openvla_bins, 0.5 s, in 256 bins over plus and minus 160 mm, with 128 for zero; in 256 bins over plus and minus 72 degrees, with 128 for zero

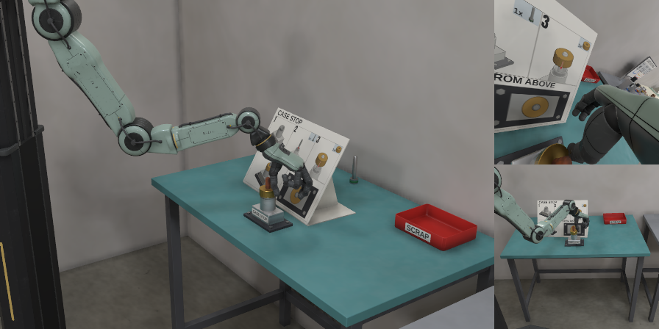R 129 84 2021, 0 94 35, 98 7 -18, 55, tips 11 21 148, 31 95 150, 9 95 150, -13 49 80. Base. Camera 907, -1 -94 -35

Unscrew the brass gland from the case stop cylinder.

109 119 152 128 141 132 126 132 124 128 128 128 128 128 128 128 128 128 128 128 128 128
